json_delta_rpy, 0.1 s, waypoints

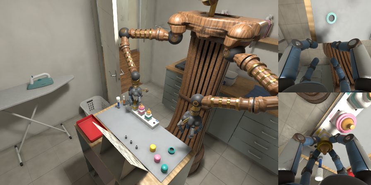R 460 -324 129, 0 0 -100, 99 -11 0, 44, tips 0 -32 178, 33 0 178, 0 32 178, -31 0 178. L 447 243 193, 0 0 -100, 66 -75 0, 65, tips 0 42 179, 42 0 179, 0 -42 179, -42 0 179. Base. Camera 1236 554 1058, -56 -60 -57, -74 67 2

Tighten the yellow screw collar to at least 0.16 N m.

{"right": {"position": {"x": -0.2, "y": -0.6, "z": 0.7}, "rotation": {"roll": -0.1, "pitch": -0.2, "yaw": -3.0}, "grip": 0.15, "thumb": {"thumb_x": 0.0, "thumb_y": 13.5, "thumb_z": -6.6}, "index": {"index_x": -20.9, "index_y": -0.2, "index_z": -10.5}, "middle": {"middle_x": 0.1, "middle_y": -20.0, "middle_z": -9.5}, "ring": {"ring_x": 20.0, "ring_y": 0.0, "ring_z": -10.2}}, "left": {"position": {"x": -0.2, "y": 0.6, "z": 0.1}, "rotation": {"roll": 0.0, "pitch": -0.1, "yaw": -0.2}, "thumb": {"thumb_x": 0.0, "thumb_y": -0.8, "thumb_z": 0.0}, "index": {"index_x": 0.1, "index_y": 0.0, "index_z": -0.1}, "middle": {"middle_x": 0.0, "middle_y": -0.1, "middle_z": 0.0}, "ring": {"ring_x": 0.7, "ring_y": 0.0, "ring_z": 0.1}}, "base": {"forward": -0.2, "left": 0.5, "turn_left": 0.0}}
